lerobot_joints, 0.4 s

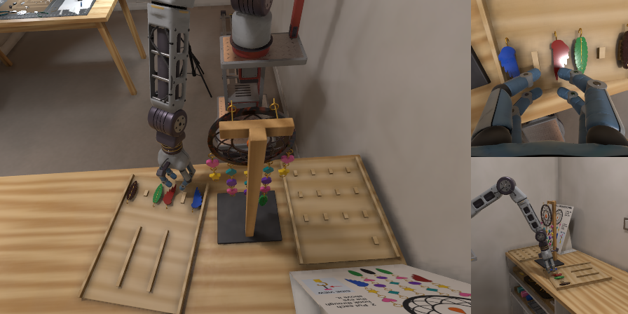R joints 29 52 102 2 13 77, 764 -294 857, 20 -10 -97, -30 -95 4, 26, tips 18 -21 147, 18 21 146, -18 21 146, -18 -21 147. Torso joints 513. Base. Camera 1146 -105 1551, -56 1 -83, 6 100 -2
{"j1.pos": 28.7, "j2.pos": 51.9, "j3.pos": 102.3, "j4.pos": 1.7, "j5.pos": 12.8, "j6.pos": 76.7, "grip.pos": 21, "thumb_x.pos": 18.4, "thumb_y.pos": -21.1, "thumb_z.pos": 146.6, "index_x.pos": 18.4, "index_y.pos": 20.9, "index_z.pos": 146.3, "middle_x.pos": -18.4, "middle_y.pos": 20.7, "middle_z.pos": 146.3, "ring_x.pos": -18.4, "ring_y.pos": -20.8, "ring_z.pos": 146.7, "t1.pos": 512.9, "forward.pos": 0.0, "left.pos": 0.0, "turn_left.pos": 0.0}

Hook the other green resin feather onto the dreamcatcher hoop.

{"j1.pos": 32.5, "j2.pos": 57.0, "j3.pos": 84.7, "j4.pos": 0.8, "j5.pos": 36.3, "j6.pos": 69.8, "grip.pos": 21, "thumb_x.pos": 18.4, "thumb_y.pos": -21.0, "thumb_z.pos": 146.6, "index_x.pos": 18.4, "index_y.pos": 21.3, "index_z.pos": 146.4, "middle_x.pos": -18.4, "middle_y.pos": 21.1, "middle_z.pos": 146.4, "ring_x.pos": -18.4, "ring_y.pos": -21.0, "ring_z.pos": 146.1, "t1.pos": 512.9, "forward.pos": -0.2, "left.pos": 0.0, "turn_left.pos": 0.0}
